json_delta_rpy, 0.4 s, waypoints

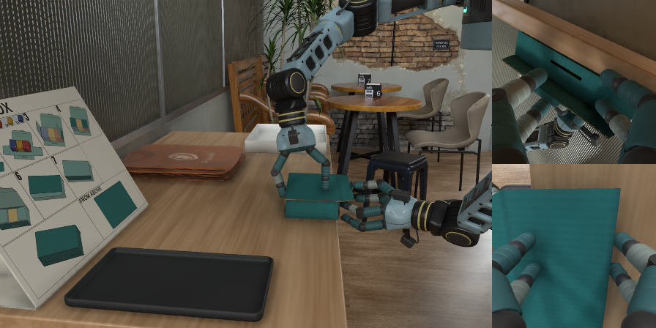R 449 57 50, -20 15 -97, 98 4 -19, 76, tips 19 -46 131, 19 46 131, -19 46 131, -19 -46 131. L 342 58 20, 87 -50 -2, 46 81 -36, 52, tips 18 34 131, 19 -35 131, -19 -34 131, -19 32 131. Base. Camera 430 1025 354, 14 -96 -25, -99 -15 -1

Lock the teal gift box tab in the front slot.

{"right": {"position": {"x": -0.7, "y": 0.7, "z": -3.9}, "rotation": {"roll": 0.4, "pitch": -0.8, "yaw": 0.3}, "grip": 0.55, "thumb": {"thumb_x": -0.2, "thumb_y": -0.9, "thumb_z": 0.7}, "index": {"index_x": 0.0, "index_y": -6.0, "index_z": 0.4}, "middle": {"middle_x": 0.0, "middle_y": -10.6, "middle_z": 0.1}, "ring": {"ring_x": 0.0, "ring_y": 18.1, "ring_z": -0.2}}, "left": {"position": {"x": 6.9, "y": -1.3, "z": 2.2}, "rotation": {"roll": -1.0, "pitch": 4.2, "yaw": 12.7}, "index": {"index_x": 0.0, "index_y": 0.0, "index_z": -0.1}, "middle": {"middle_x": 0.0, "middle_y": 0.3, "middle_z": 0.0}, "ring": {"ring_x": 0.0, "ring_y": 2.9, "ring_z": 0.6}}}
